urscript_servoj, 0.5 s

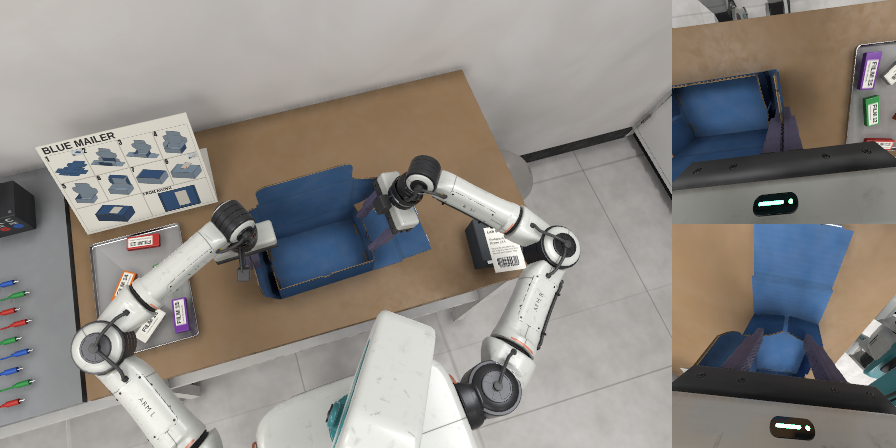R joints 85 53 -74 101 -77 86 -41, 465 -174 85, 2 37 -93, -100 0 -2, 75. L joints 104 28 -92 93 -77 94 -115, 464 110 106, 0 1 -100, 0 100 1, 2. Torso joints 305. Base. Camera 97 40 1181, 35 -12 -93, -31 -95 1
servoj([1.4911, 0.9167, -1.2946, 1.7661, -1.3395, 1.4931, -0.7163]) # right
rq_move(105) # right
servoj([1.8174, 0.4945, -1.6037, 1.6308, -1.3509, 1.6490, -2.0004]) # left
rq_move(251) # left
set_torso([0.305])
set_base([0.000, 0.000, 0.0000])

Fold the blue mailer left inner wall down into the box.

servoj([1.4653, 0.8997, -1.3254, 1.7554, -1.3721, 1.4820, -0.7172]) # right
rq_move(101) # right
servoj([1.8232, 0.3962, -1.5874, 1.5573, -1.3342, 1.6568, -1.9721]) # left
rq_move(255) # left
set_torso([0.303])
